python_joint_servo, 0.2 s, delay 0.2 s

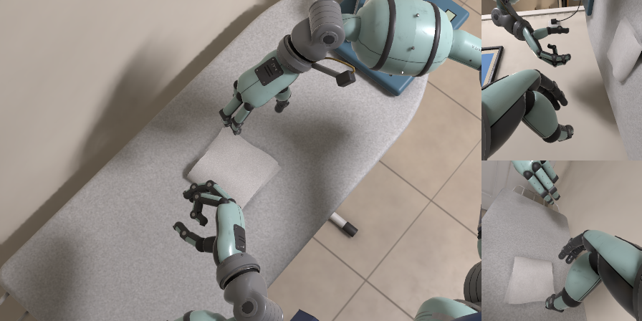R joints 104 61 -92 98 118 -65 -32, 537 -239 1037, 1 5 -100, 39 92 5, 70, tips 15 4 124, 24 89 125, 6 89 125, -10 40 66. L joints 70 21 -69 134 10 -89 4, 503 -25 1062, 87 19 -46, -32 92 -22, 35, tips 15 -22 124, 24 -72 126, 6 -72 125, -10 -40 66. Torso joints 340. Camera 202 273 2266, 23 -32 -92, -76 -65 4
right.servo_j([1.819, 1.066, -1.599, 1.714, 2.067, -1.130, -0.561])
right.gripper.move(0.070)
right.move_thumb(0.015, 0.004, 0.124)
right.move_index(0.024, 0.089, 0.125)
right.move_middle(0.006, 0.089, 0.125)
right.move_ring(-0.010, 0.040, 0.066)
left.servo_j([1.223, 0.370, -1.196, 2.339, 0.176, -1.560, 0.071])
left.gripper.move(0.035)
left.move_thumb(0.015, -0.022, 0.124)
left.move_index(0.024, -0.072, 0.126)
left.move_middle(0.006, -0.072, 0.125)
left.move_ring(-0.010, -0.040, 0.066)
torso.move(0.340)

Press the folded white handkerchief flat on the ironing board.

right.servo_j([1.802, 1.039, -1.602, 1.702, 2.056, -1.118, -0.571])
right.move_thumb(0.015, 0.005, 0.124)
right.move_ring(-0.010, 0.041, 0.065)
left.servo_j([1.223, 0.371, -1.195, 2.339, 0.176, -1.558, 0.071])
left.gripper.move(0.036)
left.move_thumb(0.015, -0.021, 0.124)
